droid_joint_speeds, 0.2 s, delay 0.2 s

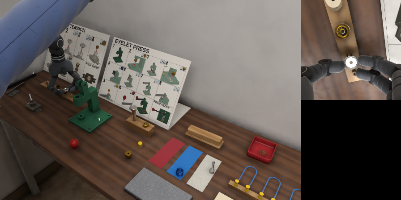R joints 110 -9 -122 90 -55 18 -155, 692 252 31, 2 -1 -100, 96 -27 2, 23, tips 0 -24 158, 15 22 160, -15 21 160. Torso joints 633. Base. Camera 103 -750 763, 63 51 -58, 63 -78 0

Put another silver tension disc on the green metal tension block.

[0.00, 0.07, -0.03, 0.07, 0.02, -0.04, -0.02, 0.86, 0.000, 0.000, 0.000, 0.000, 0.000, 0.000, 0.000, 0.000, 0.000, 0.000, 0.000, 0.000, 0.00]
